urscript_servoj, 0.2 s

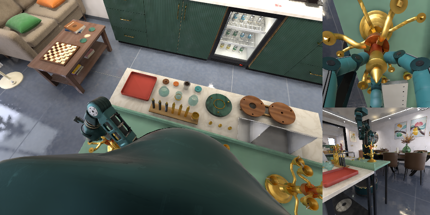R joints -60 13 111 43 -110 118, 198 345 1036, 0 0 -100, 79 -62 0, 27, tips 0 -22 152, 19 11 152, -18 10 152. Torso joints 844. Base. Camera 91 19 1719, 44 13 -89, 28 -96 0
servoj([-1.0477, 0.2186, 1.9325, 0.7449, -1.9172, 2.0624])
rq_move(209)
set_thumb([0.000, -0.022, 0.152])
set_index([0.019, 0.011, 0.152])
set_middle([-0.018, 0.010, 0.152])
set_torso([0.844])
set_base([0.000, 0.000, 0.0000])

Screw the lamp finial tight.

servoj([-1.0551, 0.1920, 1.9739, 0.6898, -1.8385, 2.1809])
rq_move(234)
set_thumb([0.000, -0.010, 0.147])
set_index([0.004, 0.002, 0.144])
set_middle([-0.004, 0.002, 0.145])
set_base([0.000, 0.000, 0.0002])
